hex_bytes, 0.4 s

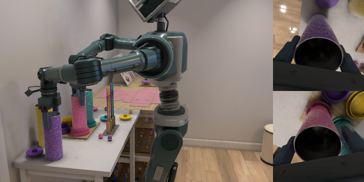R -302 397 1314, 0 100 -1, -56 1 83, 92. L -367 417 1069, 0 100 0, 17 0 99, 75. Base. Camera 587, 0 25 97, 100 0 0

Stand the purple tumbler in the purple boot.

7CA80E4F48027FC83A27A80281D4877F37F48006AC800800800
